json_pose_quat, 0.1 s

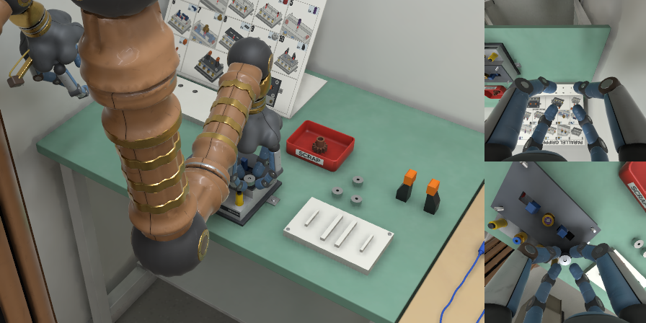R 495 -67 83, 0 -1 -100, 8 -100 1, 30, tips 0 -25 179, 25 0 179, 0 25 179, -25 0 179. L 380 304 221, 46 7 -88, -72 61 -33, 50, tips 0 35 179, 35 0 179, 0 -35 179, -34 0 179. Base. Camera -348 -800 1102, 56 50 -66, 67 -74 0
{"right": {"position": [0.495, -0.067, 0.083], "rotation": [0.003, 0.999, 0.039, 0.002], "gripper": 0.030, "thumb": [0.000, -0.025, 0.179], "index": [0.025, 0.000, 0.179], "middle": [0.000, 0.025, 0.179], "ring": [-0.025, 0.000, 0.179]}, "left": {"position": [0.380, 0.304, 0.221], "rotation": [0.228, -0.433, 0.869, -0.076], "gripper": 0.050, "thumb": [0.000, 0.035, 0.179], "index": [0.035, 0.000, 0.179], "middle": [0.000, -0.035, 0.179], "ring": [-0.034, 0.000, 0.179]}, "base": [0.000, 0.000, 0.000]}

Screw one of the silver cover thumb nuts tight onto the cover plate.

{"right": {"position": [0.495, -0.066, 0.084], "rotation": [0.002, 0.969, 0.246, 0.002], "middle": [0.000, 0.024, 0.179]}, "left": {"gripper": 0.049, "thumb": [0.000, 0.034, 0.178], "index": [0.035, 0.000, 0.178], "middle": [0.000, -0.034, 0.178], "ring": [-0.034, 0.000, 0.178]}}
